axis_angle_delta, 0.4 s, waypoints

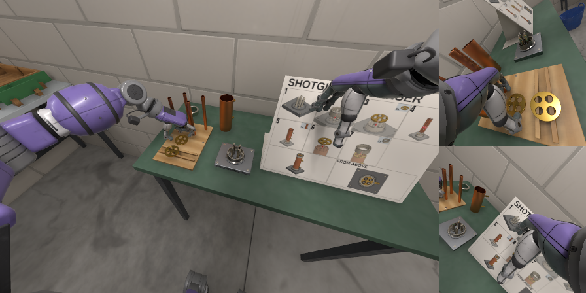R 487 -131 232, 0 0 -100, 97 26 0, 96, tips 15 -12 123, 21 106 124, 4 106 125, -13 107 122. L 514 290 26, -1 0 -100, -50 86 1, 38, tips 15 -10 114, 15 -83 115, 6 -43 75, -10 -40 66. Head 17 50. Camera 172 23 449, 62 19 -76, 29 -96 0

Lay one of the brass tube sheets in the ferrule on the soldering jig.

right thumb: 0.0 0.0 0.0
left position: 0.0 0.0 -1.6; rotation: 1.00 -0.08 0.00 0.4; gripper: 3.8; thumb: 0.0 0.0 0.0; index: 0.0 0.0 0.0; middle: 0.0 0.0 0.0; ring: 0.0 0.0 0.0
